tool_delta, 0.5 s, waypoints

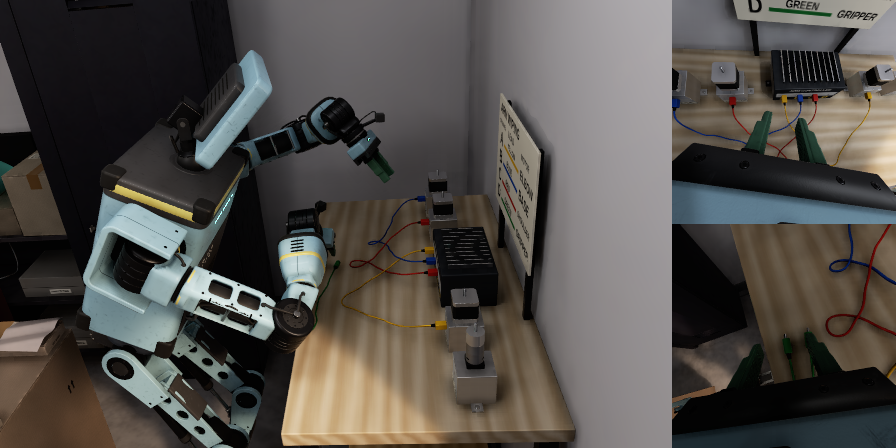R -118 878 1460, 12 79 61, 98 0 -19, 60. L 82 668 1490, 58 79 -21, -33 -1 -95, 34. Base. Camera 938, -4 48 88, 100 8 0

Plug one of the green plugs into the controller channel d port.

R499499505499499500500
